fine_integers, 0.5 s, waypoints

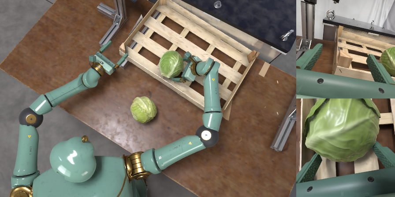R 616 -539 836, 43 42 -80, 77 -63 8, 110. L 758 -257 906, 61 -79 -1, -79 -61 0, 96. Camera 192 -272 1912, 28 -7 -96, -23 -97 0
61626,-53885,83597,-25180,-12307,-8933,11000,75837,-25650,90561,16856,-8347,16673,9600

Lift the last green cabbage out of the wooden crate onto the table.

68193,-48315,84161,-23226,-13098,-8979,11000,76497,-26534,88745,16847,-8348,16673,9600
